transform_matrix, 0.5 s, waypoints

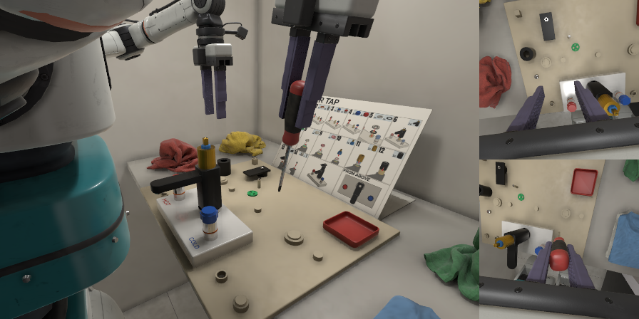R 395 -111 303, 0 21 -98, 0 -98 -21, 29. L 419 220 255, 1 1 -100, 0 -100 -1, 60. Base. Camera 117 -397 382, 49 79 -36, 85 -53 -2
right matrix: 1.000 0.002 -0.003 0.395 0.002 -0.977 0.211 -0.111 -0.003 -0.211 -0.977 0.303; gripper: 0.029
left matrix: 1.000 0.002 0.005 0.419 0.002 -1.000 0.005 0.220 0.005 -0.005 -1.000 0.255; gripper: 0.060
base: 0.000 0.000 0.000

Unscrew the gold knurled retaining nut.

right matrix: 1.000 0.002 -0.002 0.395 0.002 -0.977 0.212 -0.111 -0.002 -0.212 -0.977 0.303; gripper: 0.000
left matrix: 1.000 0.002 0.001 0.338 0.002 -1.000 0.002 0.100 0.001 -0.002 -1.000 0.254
